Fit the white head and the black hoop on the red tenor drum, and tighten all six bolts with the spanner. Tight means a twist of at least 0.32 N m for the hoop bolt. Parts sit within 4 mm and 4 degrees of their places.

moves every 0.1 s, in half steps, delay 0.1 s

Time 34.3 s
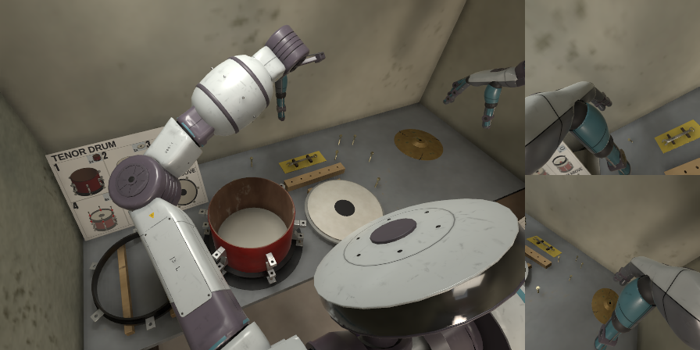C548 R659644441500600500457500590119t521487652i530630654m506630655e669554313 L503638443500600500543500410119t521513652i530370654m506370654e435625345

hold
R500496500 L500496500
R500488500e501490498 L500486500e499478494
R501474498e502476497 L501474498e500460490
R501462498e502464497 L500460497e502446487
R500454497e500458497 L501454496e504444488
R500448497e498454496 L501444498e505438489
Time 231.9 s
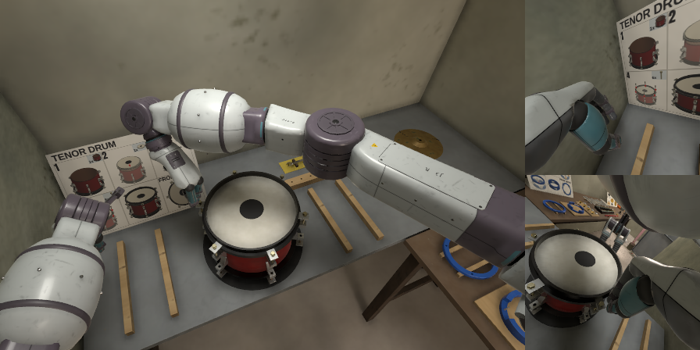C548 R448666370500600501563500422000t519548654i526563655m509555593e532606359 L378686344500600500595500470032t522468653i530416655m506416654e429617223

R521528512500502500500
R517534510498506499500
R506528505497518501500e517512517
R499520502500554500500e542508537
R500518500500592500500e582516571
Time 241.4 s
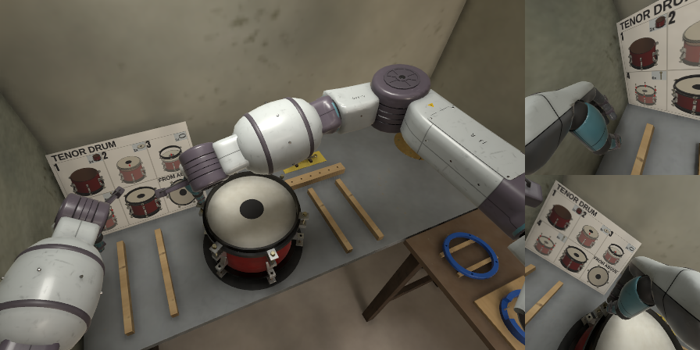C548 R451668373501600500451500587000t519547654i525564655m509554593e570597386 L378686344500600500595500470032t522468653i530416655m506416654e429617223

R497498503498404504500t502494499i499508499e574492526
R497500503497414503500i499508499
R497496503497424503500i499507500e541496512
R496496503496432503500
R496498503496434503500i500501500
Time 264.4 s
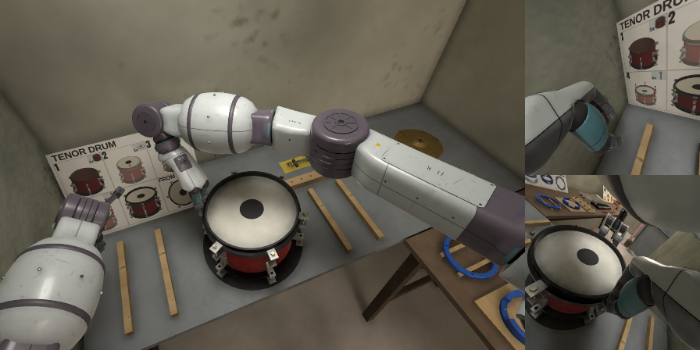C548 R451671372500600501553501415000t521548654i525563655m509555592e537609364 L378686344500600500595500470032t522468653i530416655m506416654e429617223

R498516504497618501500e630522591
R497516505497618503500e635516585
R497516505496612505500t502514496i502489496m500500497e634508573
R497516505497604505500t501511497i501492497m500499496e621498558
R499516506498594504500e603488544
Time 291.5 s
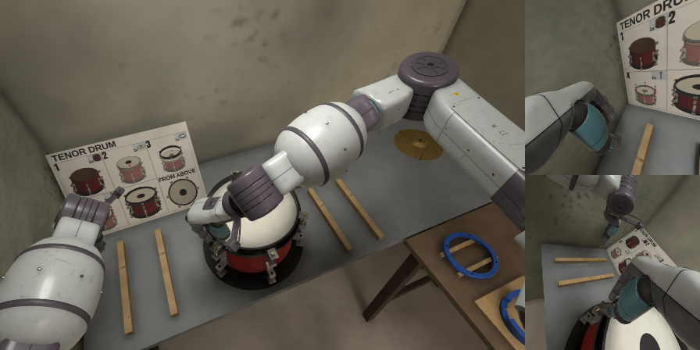C548 R465667339501600501405501532002t521542654i524574655m509554593e585593391 L378686344500600500595500470032t522468653i530416655m506416654e429617223

R497500501497428503500t500505500i500496500e531474505
R495496502497434503500t500507499e517474501
R497500503496440500500t500507500i500495500
R495496502497440501500t501506500i501495500
R496500500497440501500t500504500i500495500e489522499
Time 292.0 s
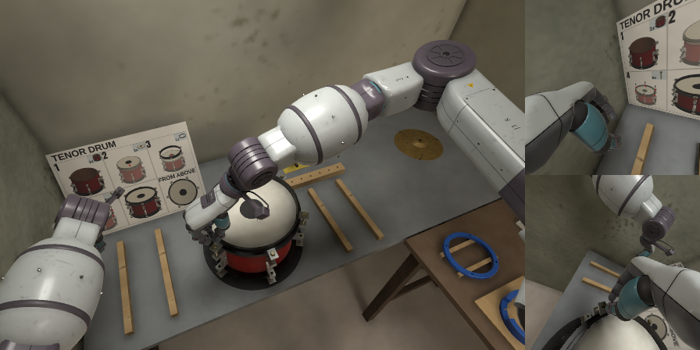C548 R465667339501600501403501478000t521547653i524571655m509554593e591587392 L378686344500600500595500470032t522468653i530416655m506416654e429617223

R496500500498438499500t500503500i501495500
R494496499498436499500t500504499i501495499e475544497
R495500497498436499500t501509497i502491497m500500497
R495500496498432499500t501511496i502490496m500499496
R496500494498418499500t501513496i502488496e432548480
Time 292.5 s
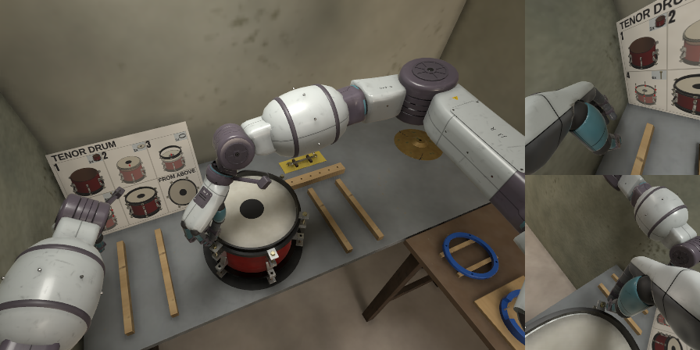C548 R464667339500600501429500429000t521550654i525566655m509554592e586596392 L378686344500600500595500470032t522468653i530416655m506416654e429618223

R494500493499406497500t501513496i501487496m500500496
R493498490501394498500m500500496e394526457
R495498487501384498500t501510496i501489496m500500496e382514445
R498496486501378498500t501508497i501492497m500500496e379502437
R502496486502380496500e387492434
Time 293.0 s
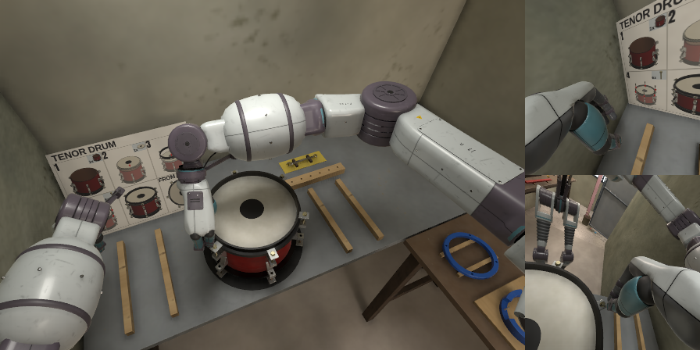C548 R463666337498600500519500402000t521551653i525566655m509554585e566605384 L378686344500600500595500470032t522468653i530416655m506416654e429617223

R503498488503416495500t502513496i502488496m500501497e422492450
Rm500501497e463492474
R502500501502492496500m500501497
Rt502511496i502489496
Rt502510497i502490497
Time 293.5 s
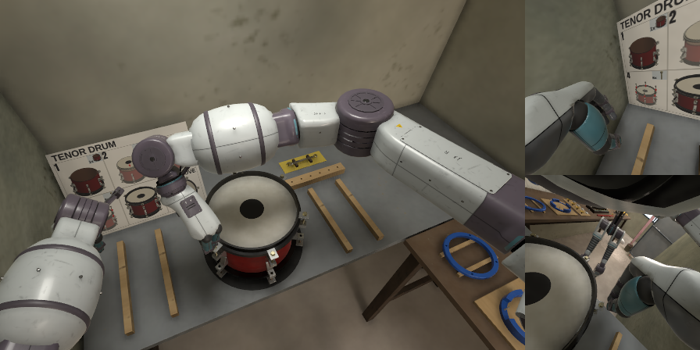C548 R463666335500600500562500422000t521551653i525566655m509555581e550604374 L378686344500600500595500470032t522468653i530416655m506416654e429617223

hold
Rt502511496i502489496
R499500497t501508497i501492497m500500501
R499500497t501508498m500500502
Rt502512496i502488496
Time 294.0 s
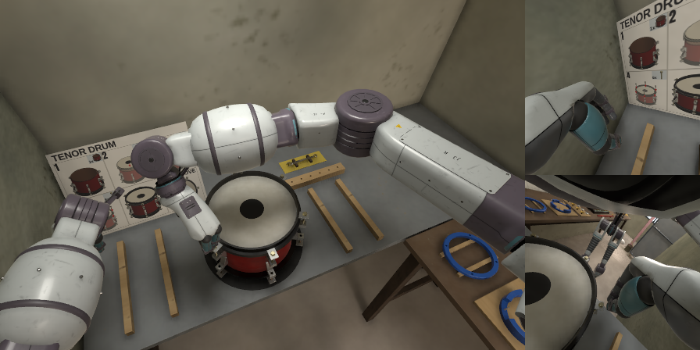C548 R463666335500600500562500422000t521551653i525566655m509555580e550604374 L378686344500600500595500470032t522468653i530416655m506416654e429617223

Rt502513496m500500499
Rt501511496i501489496
Rt501509497i500490497m500500499
Ri501491497
R506510505t502510497i502490497m500500501
R514524513t501502500i500498500m500500503
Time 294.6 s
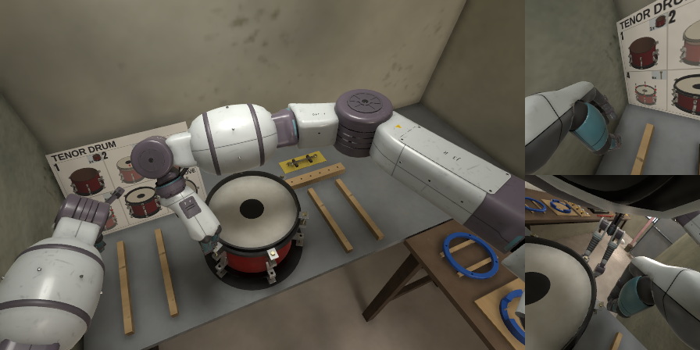C548 R463666335500600500562500422000t520551653i525566655m509555580e550604374 L378686344500600500595500470032t522468653i530416655m506416654e429617223

R514534513500504500500t501502500i500501500m500499506
R507530508500512500500m500499508
R502520501502544501500t502509497i502491497m500499505e537510524
R500518500500586500500t502512497i501488497m500500499e572510544
R501516503500612500500t502510498i501491498e602510556
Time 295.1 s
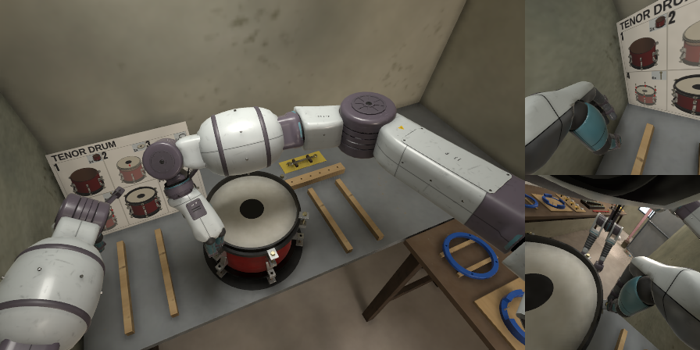C548 R465671337500600501551501414000t520551654i525567655m509554588e555607377 L378686344500600500595500470032t522468653i530416655m506416654e429617223

R500516504497620501500e613504557
R499516502497614503500e610494549
R499516502497602503500e597482538
R499516502497592503500t503500499i500499500m500500503e580470528
R501516503497578503500m500500505e561464520
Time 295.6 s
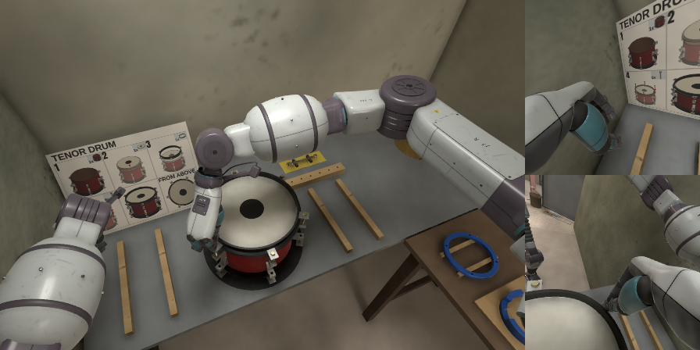C548 R465670337501600502457502410000t519551654i525565655m509554585e579603390 L378686344500600500595500470032t522468653i530416655m506416654e429617223

R502516501497568503500t503510497i501492497m500500503e547462513
R502516501496562503500m500500499e528456506
R502516501499560502500
R502516501500558500500t503501499i499501500m500500499
R502516501500556500500i500501500m500500503e507480499
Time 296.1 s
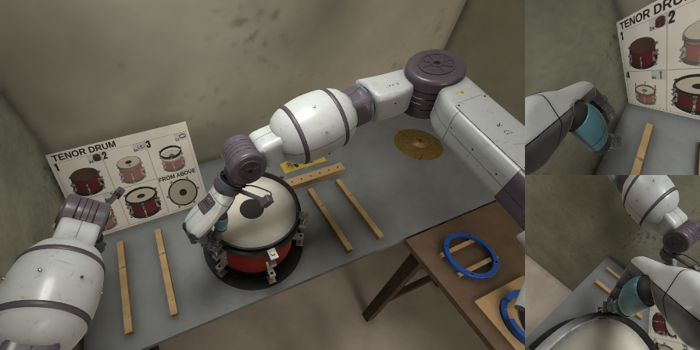C548 R465671337500600500412500453000t518551654i525564655m509554587e589590392 L378686344500600500595500470032t522468653i530416655m506416654e429618223

R502518501500556500500m500500504e504498500
R502516501500558500500t505514497i502491497
R502516501500562500500t504512498i501493498m500500499
R502516501500570500500t504502500i500501500
R502516501502574501500i499501500m500500499e464520492
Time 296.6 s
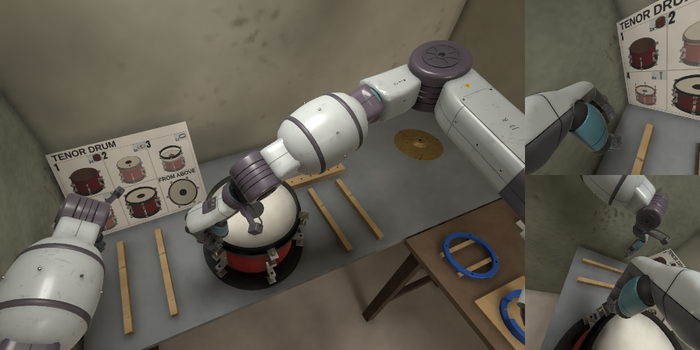C548 R465671338501600499400501503000t517551653i526564655m509554590e588587392 L378686344500600500595500470032t522468653i530416655m506416654e429617223

R500516500502584501500m500500502e445514485
R502516501501598498500t504511498i501492498m500500501e420512474
R503516499501610498500e399514462
R501516498503616499500t504502500i500501500m500500499e389520455
R501516498503620497500t505510498i501492497e384530446
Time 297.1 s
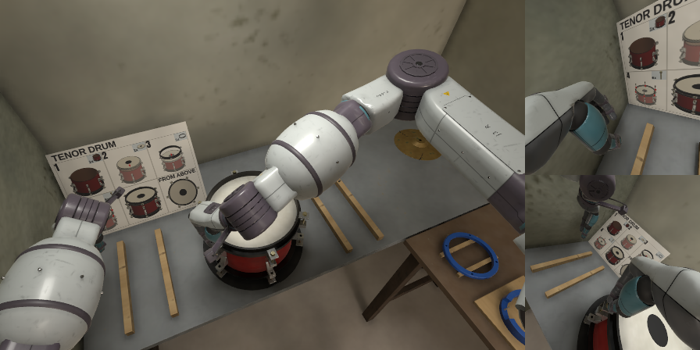C548 R465671338499600498433501574000t517552653i525565655m509554590e574590387 L378686344500600500595500470032t522468653i530416655m506416654e429617223

R501516498503622495500t505509498m500500498e384514437
R498510499503600495500m500500497e403466437
R498496499504554495500e441436455
R499486502503494497500m500500498e492436485
R501484503503434499500t505500499i501496499m500501500e543446518
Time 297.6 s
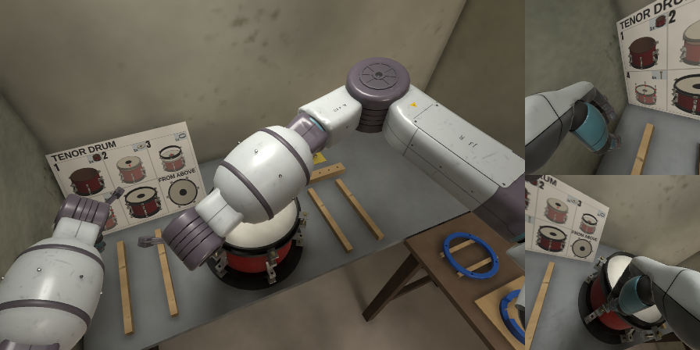C548 R465670338499600499512502599000t516554653i525567655m509554587e552586375 L378686344500600500595500470032t522468653i530416655m506416654e429617223

R503484503500396500500t504499499i500497499m500500501e583452541
R505492503500380500500t504495500i500501500m500500503e605474553
R503496504499380502500t503492500i499508500m500500505e615490556
R500498504499386502500t503491500i498512501m500500505
R497496505497394503500i499508500e602506541
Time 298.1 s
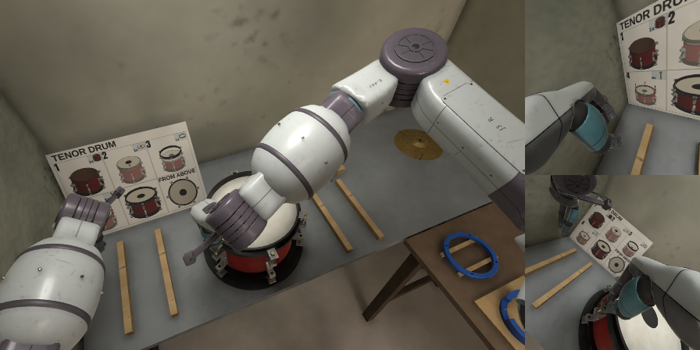C548 R466668338501600500444500583000t519549653i525567655m509554588e570577383 L378686344500600500595500470032t522468653i530416655m506416654e429617223

R498498504497410503500
R498498504496424503500e551488513
R497500501496430503500e533476504
R495496502496436503500t500504500i501495500e516458494
R497502501496442500500i501494500
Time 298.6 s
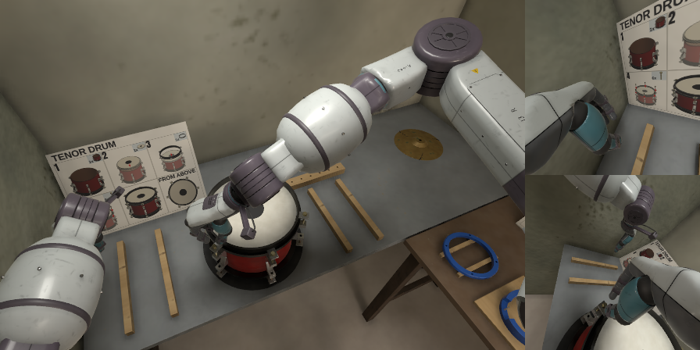C548 R465667339501600501400501508003t521541653i524576655m509554592e586574389 L378685344500600500595500470032t522468653i530416655m506416654e429617223

R492492503497448501500t500504500i501494500
R495500502497450501500t500504500i501493500e507550514
R496500500497450501500t500504500e511590523
R496500500498444499500t500504500i500495499e507622523
R496496500498438499500t500504500
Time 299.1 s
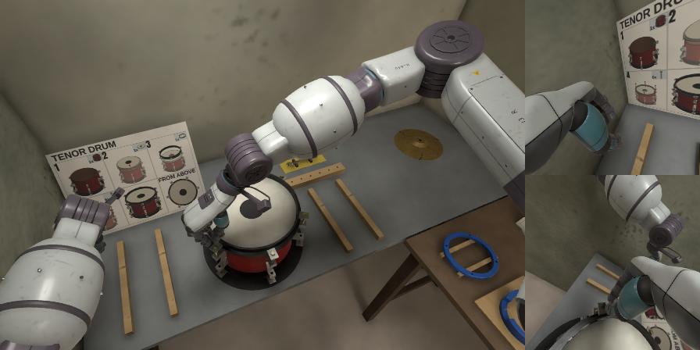C548 R464667339500600501408500460000t522547653i525567656m509554593e588580391 L378687344500600500595500470032t522468653i530416655m506416654e429618223

R496500498498434499500t500500499i500498499
R495498496498430499500t500504498i501494498m500500499
R494500493498418499500t501508497i502489497m500500496
R494500493499408497500t501511497i502487496e419544471
R495500491501398498500t501511497m500500496e400528460
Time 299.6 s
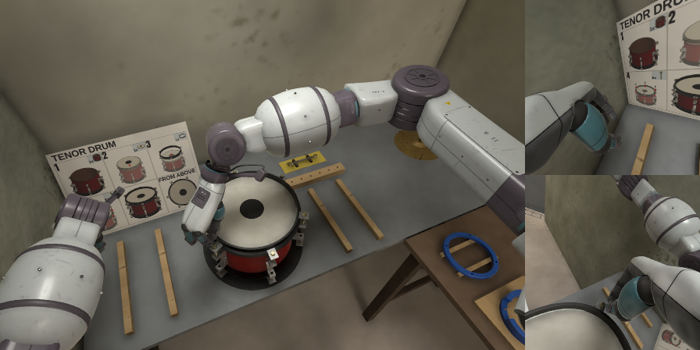C548 R463666338499600500449500414000t521548653i525564655m509554591e581601390 L378686344500600500595500470032t522468653i530416655m506416654e429617223

R494498489501388498500m500500496e383514448
R498500486502382496500t501510497i501493497m500500496e378504439
R500496485502380496500t501509498i501494498m500500496e385480433
R501494487503408497500t501508498i501495498m500500496e413474446
R501496494504452495500t501508498i501496499m500501498e455482468
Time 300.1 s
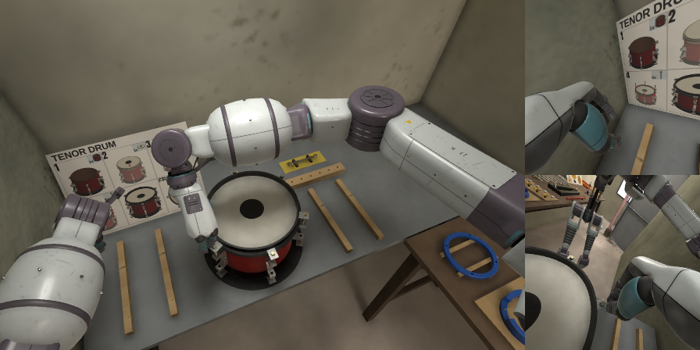C548 R463667336498600499545500411000t521548653i525562654m509554585e555605378 L378686344500600500595500470032t522468653i530416655m506416654e429617223

Rt500506499i500498500m500500501
Rt501506499m500500504
Rt500507498i500496499m500499505
Rt500503499i500499500m500500504
Rt501505498i501497499m500500504
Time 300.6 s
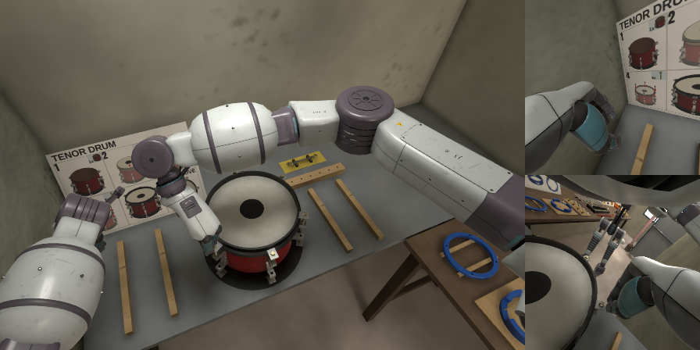C548 R463666335500600500562500422000t521548654i525564655m509554586e550603374 L378686344500600500595500470032t522468653i530416655m506416654e429617223

R504506502t501509497i501492497m500501500
R513520510t501509498i501493498m500500497
R517530515500504500500t501506499i500498500m500500498
R511532510500508500500t501505499m500500501
R503524503500532500500t501502499i500501500m500500503e527512517
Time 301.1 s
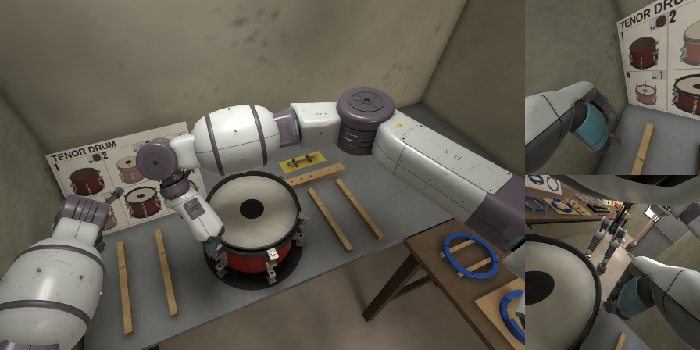C548 R465669337500600501562500421000t521548654i525564655m509554586e551605375 L378686344500600500595500470032t522468653i530416655m506416654e429617223

R498518499500574500500t501503499m500500504e560510537
R497518501499606502500t501502499m500500503e594510555
R497516505499618502500t501512497i501491497m500500498e612504559
R497516505497616503500t501510498i501493498m500500496e611492551
R498516504497606503500e602482541
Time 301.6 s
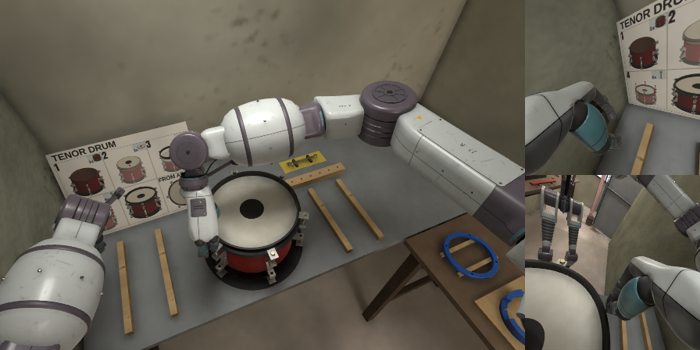C548 R465671337501600502499502400000t520547654i526562654m509554590e567605385 L378686344500600500595500470032t522468653i530416655m506416654e429618223

R498516504497596503500m500500498e585470531
R498516504497582503500e565462521
R501516503498570504500m500500499
R501516503498562504500t502503499i499503501m500500502
R501516503499558502500t502503499m500500504
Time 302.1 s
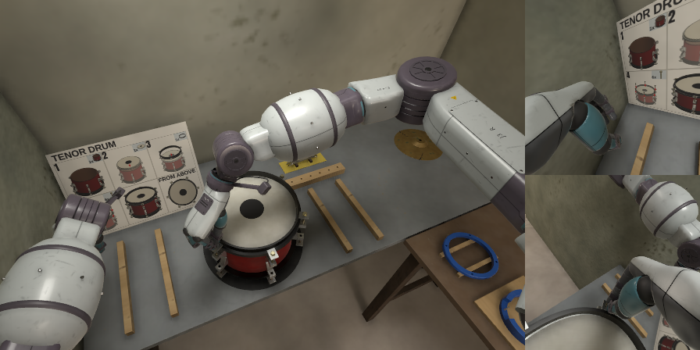C548 R465671337501600500427501432000t519548654i526561654m509554586e585594392 L378686344500600500595500470032t522468653i530416655m506416654e429618223

R501516503499556502500m500500505e505438494
R500516500499556502500t503507498i501497499e501456494
R502516501500554500500t503513496i502487495m500500499e508500502
R502516501500554500500t503509498i501490497m500500496e508530506
R501516503500558500500i501494498e498530504
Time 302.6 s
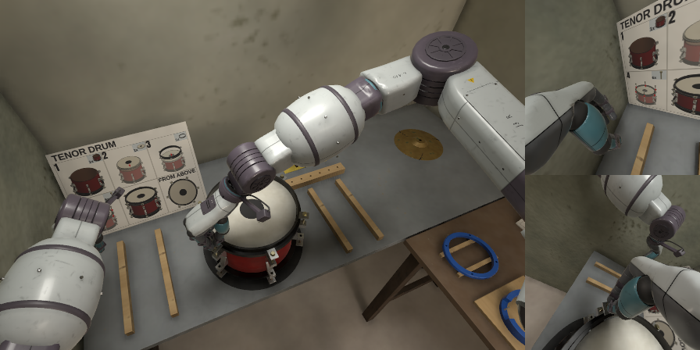C548 R465671337501600500403501476000t518549653i525564655m509554591e589583391 L378686344500600500595500470032t522468653i530416655m506416654e429617223

R502516501502566501500t504509498i501494498m500500496
R500516500502572501500
R499516502502576501500i501492497m500500497e457520489
R501516503501588498500t504510497i501491497m500500497e436514481
R500516500501602498500t504511497i502490497m500501497e411512469
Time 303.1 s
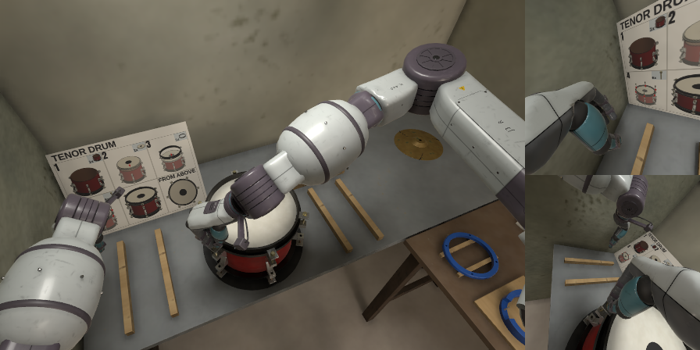C548 R465671338500600499404500528000t518550653i525565655m509554585e585588391 L378686344500600500595500470032t522468653i530416655m506416654e429617223

R500516500503614499500t504513496i502488496m500501497e393514459
R500516500504618497500t504511497i502489497m500501497e386522451
R501516498502620496500t504504499i500497499m500499500e387532445
R501514498503618495500i500498499m500499504e389494435
R499504497504582495500t504501500i500501500m500499507e417450442
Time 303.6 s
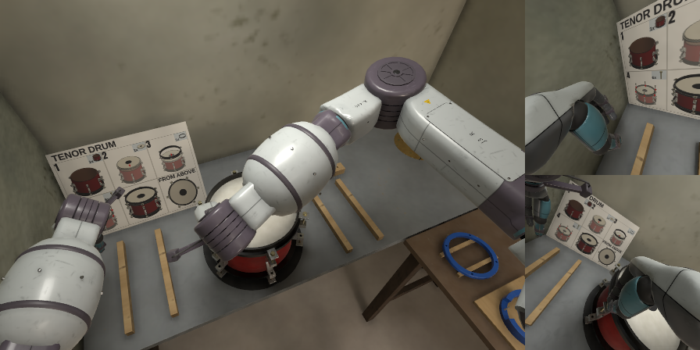C548 R465671338498600498478502598000t518550653i525564655m509555581e561592381 L378686344500600500595500470032t522468653i530416655m506416654e429618223

R499490497m500500508e460432464
R500484500503470497500m500500507e511438496
R501484503501416498500e560446528
R505488504500386500500t502501500i499503501e594464548
R505494504499378502500t502497500i498508501m500500501e614482558
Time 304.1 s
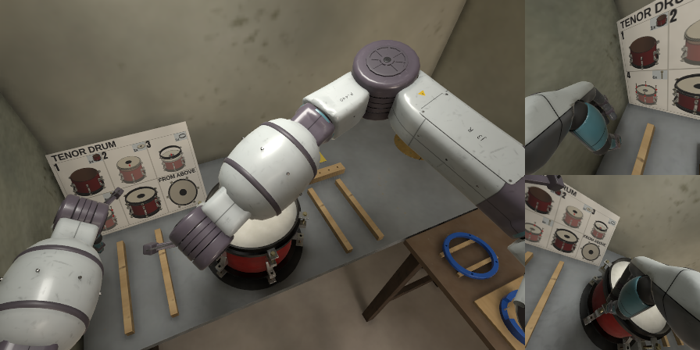C548 R465669338500600500486500599000t519548654i526563655m509554591e556578376 L377686344500600500595500470032t522468653i530416655m506416654e429617223

R501496503499382502500t502494499i498513501m500500501
R498496504497388501500t502493499i499508499e607502545
R497498503497400501500i499507499m500500501e590504535
R497496503497416503500e569498523
R497498501497426503500e548480511
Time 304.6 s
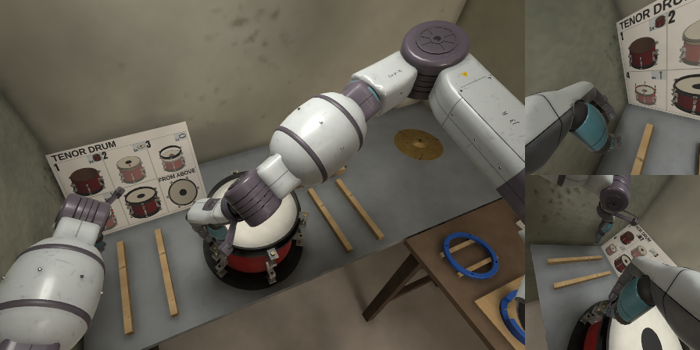C548 R465668339502600501409501541002t521541653i524573655m509554592e581576387 L378686344500600500595500470032t522468653i530416655m506416654e429618223

R496498503496432503500t500502500i500499500e528472502
R496500503496438500500t500504500i501495500e511466496
R497498503496444500500
R493492501497448503500t500504500i501495500
R496502498497450501500t500503500i501495500e509570519
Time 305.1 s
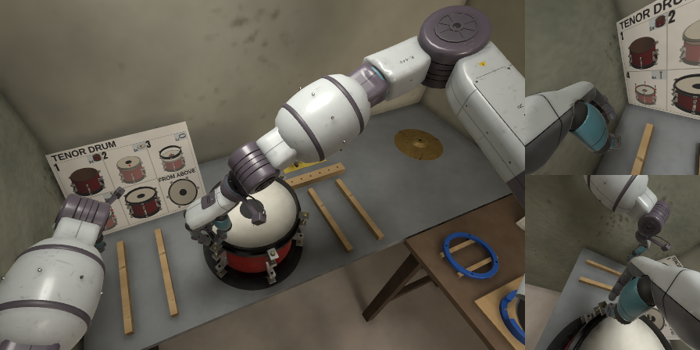C548 R465667339501600501401501487000t522543653i524572655m509554593e587569388 L378686344500600500595500470032t522468653i530416655m506416654e429617223

R495500502497448501500t499503500i500495500e512604526
R497500503497444501500t499503500e503626521
R497502501498438499500t500503501i500497500
R496498498498434499500t500504500
R494496495500428500500t500501500
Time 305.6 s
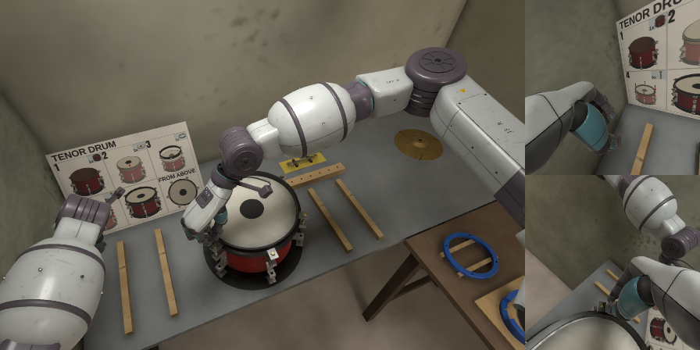C548 R464667339500600500422500438000t521547653i525566655m509554593e588593392 L378686344500600500595500470032t522468653i530416655m506416654e429618223

R494500493501416498500t501504499i501496499m500500499e433550478
R493500492499406497500t501507498i501494498m500500498e411536468
R493500490499394497500t501511497i501491497m500499496e395524456
R497502488501384498500t501511497i501490497m500500496e382516445
R498496486502380496500t501513496i502488496m500500496e382494436
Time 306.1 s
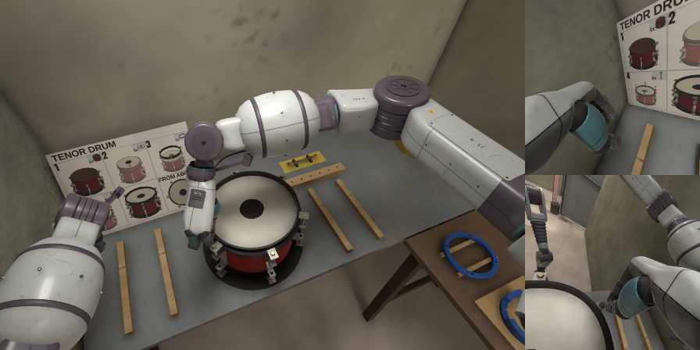C548 R463666338499600500479500402000t521549654i525565655m509554591e570605386 L378686344500600500595500470032t522468653i530416655m506416654e429618223

R502496486502386496500t501509497i501491497m500500496e389478435
R501496489502422496500t501502499i500501500m500500497e427478453
R500496496503466497500m500500501
Rt501502500m500500504
Rt501505499i500499500m500500505
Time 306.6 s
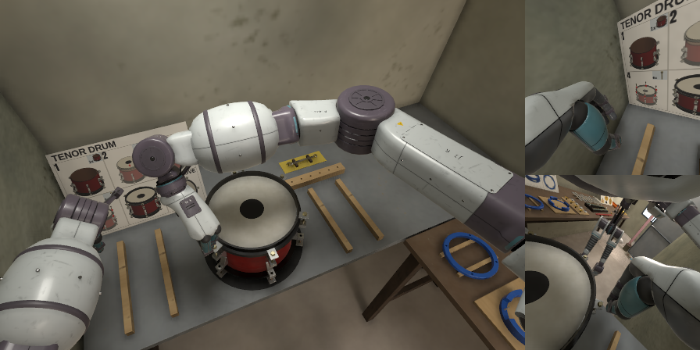C548 R463666335499600499562500421000t521548654i525564655m509554586e550602374 L378686344500600500595500470032t522468653i530416655m506416654e429617223

hold
Rt501504499i500501500m500500502
Rt501508498i501495498
R507508503t501513496i502489496m500500497
R516522512t501514496i502487496m500500496
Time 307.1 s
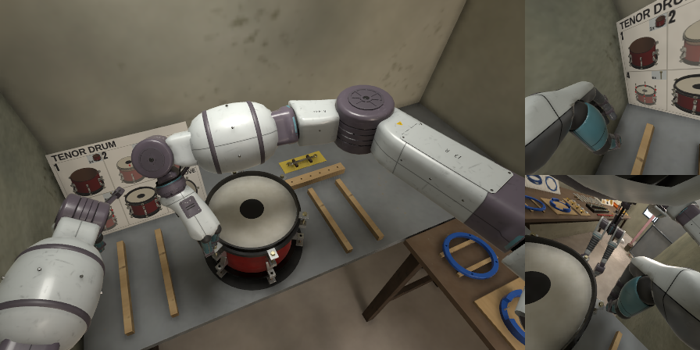C548 R463666335500600500562500422000t521549654i525566655m509554591e550602374 L378686344500600500595500470032t522468653i530416655m506416654e429617223

R516532514500502500500t502513496
R507532508500508500500t502511496i502488496m500500496
R502524501500540500500t501501500i500499500m500500496e530512521
R498518499500582500500t501501500m500501500e567508542
R498516504500610500500m500500504e594508555
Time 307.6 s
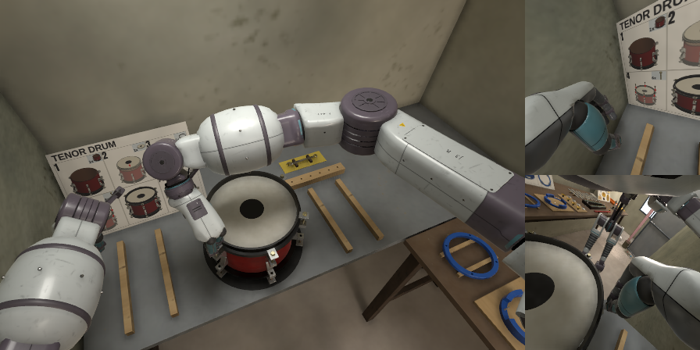C548 R465671337500600501553501415000t520549654i526563655m509554585e554605377 L378686344500600500595500470032t522468653i530416655m506416654e429617223

R499516506497620501500m500500506e613502557
R500516504497616503500m500500505e611492550
R498516504497604503500m500500504e599480539
R499516502497594503500e580466528
R499516502496580503500e560458519
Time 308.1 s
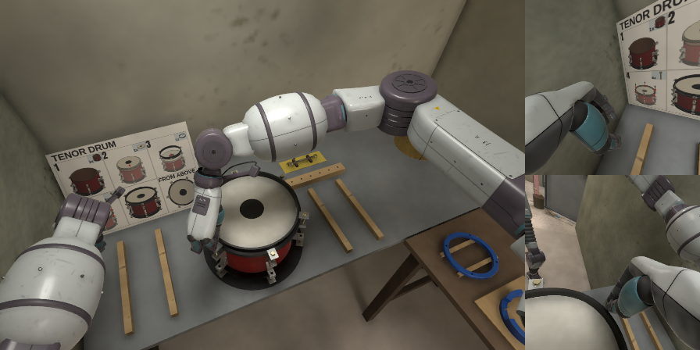C548 R465671337501600502466502406000t520549654i525565655m509554591e578601389 L378686344500600500595500470032t522468653i530416655m506416654e429617223

R501516503498566504500
R501516503499560502500
R501516503499558502500m500500497
R501516503499556502500e508434493
R502516501499554502500t502509498i501490497m500500496e501462494
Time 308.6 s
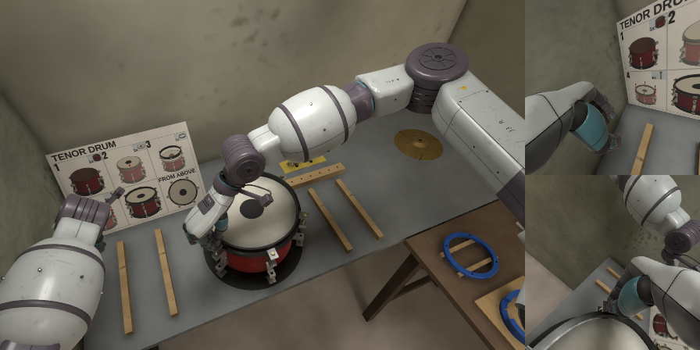C548 R465671337501600500413501451000t520549654i525565655m509554592e588586391 L378686344500600500595500470032t522468653i530416655m506416654e429617223

R502516501500552500500e507508503
R501516503500552500500t503509497m500500497e506534507
R501516503500556500500t503502499i500501500m500500499
R501516503500566500500m500500502
R502516501502572501500m500500504
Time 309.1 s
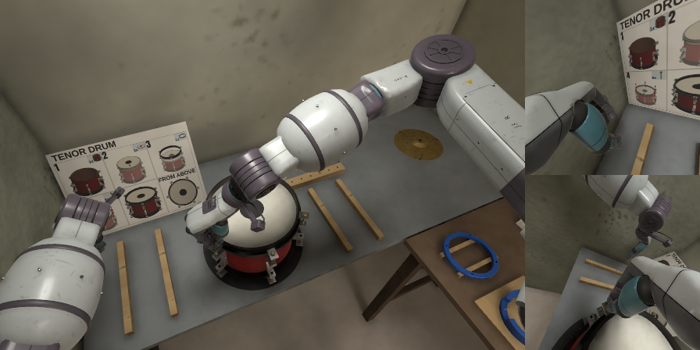C548 R465671338501600499400501497000t519549654i525564655m509554587e588584391 L378686344500600500595500470032t522468653i530416655m506416654e429617223

R502516501502578501500m500500504e455518488
R500516500503592499500m500500503e430510479
R500516500501604498500e409512469
R500516500501612498500e395520460
R501516498503618497500e388524452
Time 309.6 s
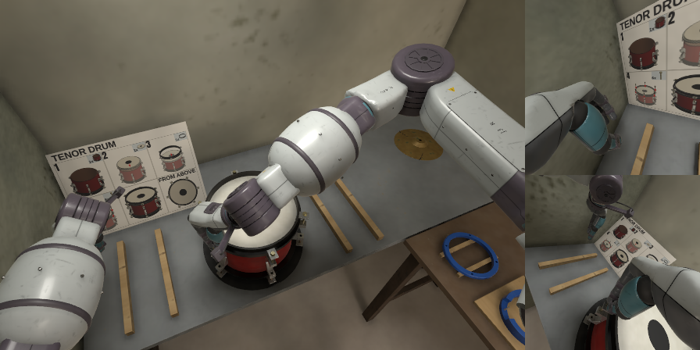C548 R465671338500600499419501559000t519548653i525564655m509554592e576587388 L378686344500600500595500470032t522468653i530416655m506416654e429617223

R501514498504622495500t504514496i502487495m500500499e382526441
R500514496504616495500t503504499i500501500m500500497e388486433
R499502497503578497500t503504500m500500499e422446444
R499488497503526497500t504503500e465434466
R499484502502462496500m500500502e516440499
